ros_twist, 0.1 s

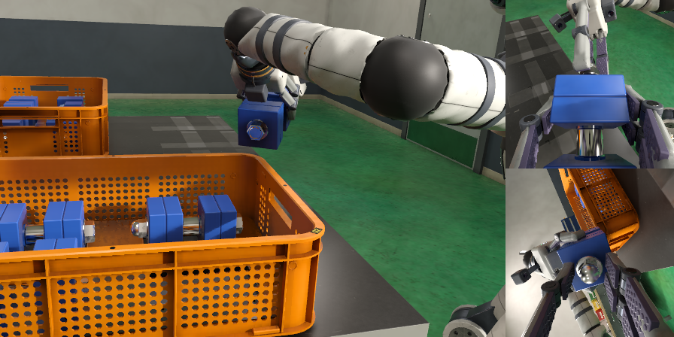R 495 139 192, -25 95 -20, -29 -27 -92, 38. L 479 198 190, 21 -78 -59, -97 -26 1, 69. Camera 57 1042 363, 45 -84 -30, -87 -49 5

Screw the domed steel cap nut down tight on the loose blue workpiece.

right_twist: {linear: {x: 0.001, y: 0.000, z: -0.005}, angular: {x: 0.44, y: -1.64, z: 0.39}}
right_gripper: {position: 0.038}
left_twist: {linear: {x: 0.000, y: 0.000, z: 0.000}, angular: {x: 0.00, y: 0.00, z: 0.00}}
left_gripper: {position: 0.060}
